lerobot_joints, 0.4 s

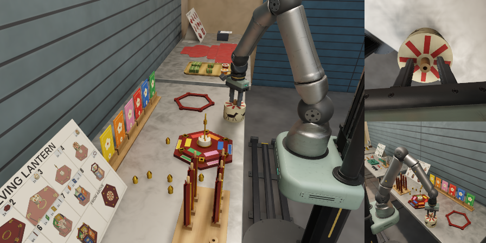R joints 19 22 -32 125 19 38 -109, 317 -292 907, 0 0 -100, 71 -71 0, 42. Torso joints 500. Base. Camera 322 930 1514, 18 -84 -52, -98 -21 0
{"j1.pos": 18.6, "j2.pos": 21.7, "j3.pos": -32.0, "j4.pos": 124.7, "j5.pos": 18.5, "j6.pos": 38.3, "j7.pos": -108.5, "grip.pos": 38, "t1.pos": 500.2, "forward.pos": 0.0, "left.pos": 0.0, "turn_left.pos": 0.0}

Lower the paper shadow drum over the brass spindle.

{"j1.pos": 18.5, "j2.pos": 21.6, "j3.pos": -32.0, "j4.pos": 124.8, "j5.pos": 18.5, "j6.pos": 38.2, "j7.pos": -108.5, "grip.pos": 0, "t1.pos": 500.1, "forward.pos": 0.0, "left.pos": 0.0, "turn_left.pos": 0.0}
